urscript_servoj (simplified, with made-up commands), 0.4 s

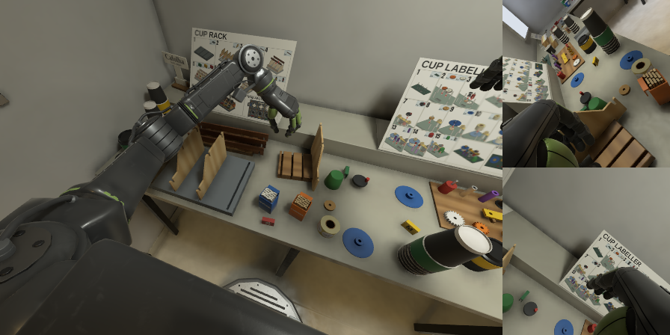R joints 92 47 -46 106 -109 112 -134, 476 -241 432, 0 0 -100, 100 0 0, 96, tips 15 -12 123, 21 106 124, 4 106 125, -13 107 122, -28 104 102. L joints 67 24 -47 69 90 -86 -59, 561 93 199, 7 -6 -100, 6 100 -6, 21, tips 15 -29 124, 21 -65 125, 4 -65 125, -12 -65 122, -27 -67 109. Torso joints 424. Base. Head 20 52. Camera 95 25 606, 58 21 -79, 34 -94 0
right: servoj([1.6112, 0.8183, -0.8015, 1.8468, -1.9005, 1.9491, -2.3357])
right: rq_move(0)
right: set_thumb([0.015, -0.012, 0.123])
right: set_index([0.021, 0.106, 0.124])
right: set_middle([0.004, 0.106, 0.125])
right: set_ring([-0.013, 0.107, 0.122])
right: set_little([-0.028, 0.104, 0.102])
left: servoj([1.1647, 0.4250, -0.8202, 1.2103, 1.5680, -1.5004, -1.0294])
left: rq_move(199)
left: set_thumb([0.015, -0.029, 0.124])
left: set_index([0.021, -0.065, 0.125])
left: set_middle([0.004, -0.065, 0.125])
left: set_ring([-0.012, -0.065, 0.122])
left: set_little([-0.027, -0.067, 0.109])
set_torso([0.424])
set_base([0.000, 0.000, 0.0000])
set_head([0.3507, 0.9076])

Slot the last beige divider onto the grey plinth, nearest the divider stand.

right: servoj([1.6109, 0.8191, -0.8006, 1.8475, -1.8994, 1.9489, -2.3351])
left: servoj([1.2641, 0.1835, -0.8601, 0.9280, 1.4830, -1.4132, -1.0441])
left: rq_move(197)
left: set_index([0.020, -0.065, 0.125])
left: set_ring([-0.013, -0.065, 0.122])
set_base([0.000, 0.000, -0.0001])
set_head([0.3487, 0.9070])
